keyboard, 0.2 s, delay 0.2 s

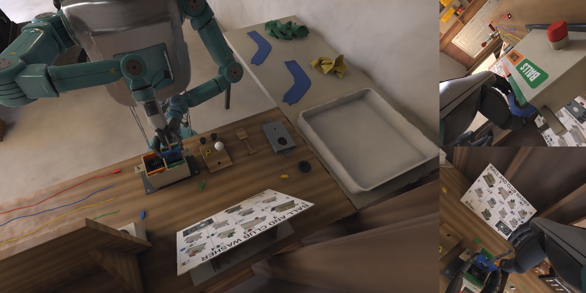R -183 569 386, 0 100 0, 39 0 -92, 41, tips 15 18 124, 24 75 125, 6 75 125. L -189 695 394, 41 4 -91, 91 0 41, 64, tips 16 -7 125, 22 -86 125, 4 -86 125. Base. Camera 863, 0 86 51, 100 0 0

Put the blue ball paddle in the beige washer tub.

R> x11 thumb 0 1 0 index 0 -3 0 middle 0 -4 0 L> x15 thumb 0 2 1 index 0 -1 0
